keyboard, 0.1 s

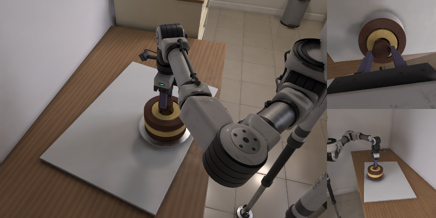R 28 574 602, 0 100 0, 33 0 94, 47. Base. Camera 732, 2 72 70, 100 -3 0

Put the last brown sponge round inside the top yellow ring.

> f1 w1 x5
